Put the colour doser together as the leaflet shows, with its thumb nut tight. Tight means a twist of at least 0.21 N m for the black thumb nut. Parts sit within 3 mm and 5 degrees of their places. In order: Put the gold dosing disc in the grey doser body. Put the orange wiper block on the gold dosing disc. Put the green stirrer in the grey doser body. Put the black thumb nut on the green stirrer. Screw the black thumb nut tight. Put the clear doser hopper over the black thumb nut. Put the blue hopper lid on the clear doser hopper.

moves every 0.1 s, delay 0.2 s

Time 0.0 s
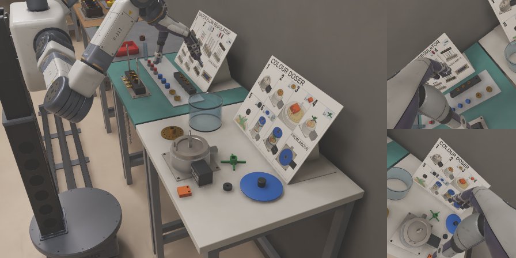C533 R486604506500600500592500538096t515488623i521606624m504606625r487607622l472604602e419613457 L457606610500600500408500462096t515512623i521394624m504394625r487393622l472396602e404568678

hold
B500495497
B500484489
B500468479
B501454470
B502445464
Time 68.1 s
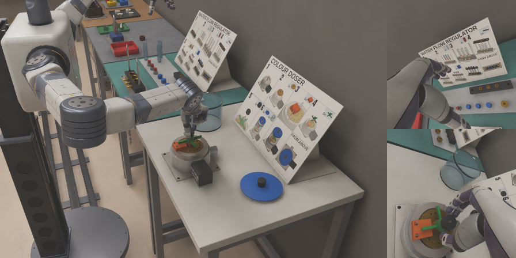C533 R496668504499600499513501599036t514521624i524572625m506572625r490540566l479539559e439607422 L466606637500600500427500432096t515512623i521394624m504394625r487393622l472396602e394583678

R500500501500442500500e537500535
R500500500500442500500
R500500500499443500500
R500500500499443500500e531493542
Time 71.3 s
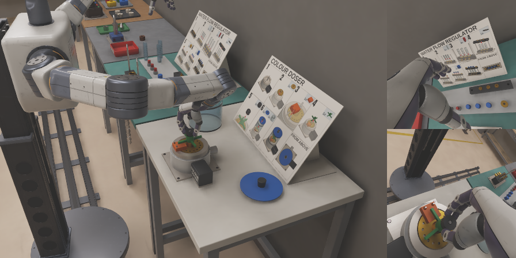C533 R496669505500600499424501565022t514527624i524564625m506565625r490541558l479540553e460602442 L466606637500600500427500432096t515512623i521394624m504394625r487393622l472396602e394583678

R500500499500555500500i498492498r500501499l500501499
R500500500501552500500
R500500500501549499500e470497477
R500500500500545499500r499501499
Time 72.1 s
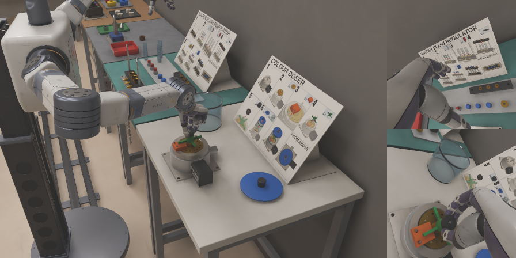C533 R496669505499600500554501584021t515528624i524564625m505565625r490543556l478542551e435602420 L466606637500600500427500432096t515512623i521394624m504394625r487393622l472396602e394583678

R500500500500539500500
R500500500500541500500
R500500500500544500500
R500500500499548500500
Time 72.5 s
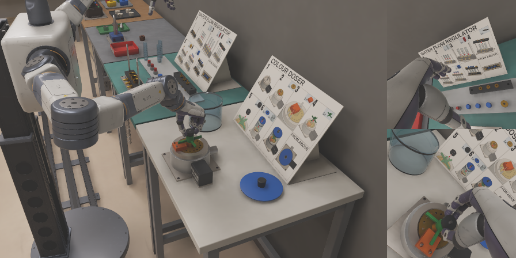C533 R496669505499600501586500550021t514528624i524564625m505565625r490543556l478542551e435606419 L466606637500600500427500432096t515512623i521394624m504394625r487393622l472396602e394583678

R500501500499552500500e539489532
R500501500499555500500
R500500499499557500500
R500500499499557501500e540494547
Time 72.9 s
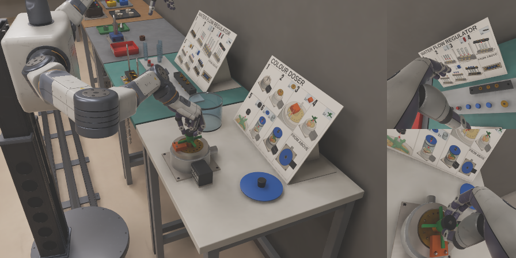C533 R496669505500600502599500486021t514528624i524564625m506565625r490543556l478542551e445604427 L466606637500600500427500432096t515512623i521394624m504394625r487393622l472396602e394583678

R500500499500557501500
R499501499500555501500e527489544
R498501499499550501500t508515496e520481540
R498500499499543501500e513476534
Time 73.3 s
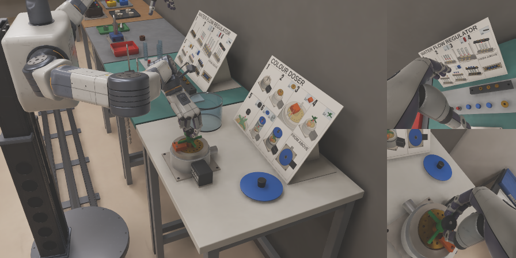C533 R496669505501600502553501415020t510529624i525563625m505566625r490543556l478542551e464601448 L466606637500600500427500432096t515512623i521394624m504394625r487393622l472396602e394583678

R498500499499537501500t511514496i497493497e508483524
R497500498500528500500e505489517
R498499499500516500500t513514496i497491497m500493497
R500500500
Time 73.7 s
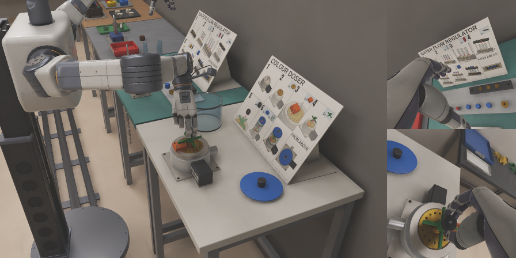C533 R496669505501600500504500400020t509529623i524563625m506564625r490543556l478542551e468594458 L466606637500600500427500432096t515512623i521394624m504394625r487393622l472396602e394583678

Rt514515496
hold
Rt512513497i498492498m500495498
R500499500t505505499i499496499m500498499
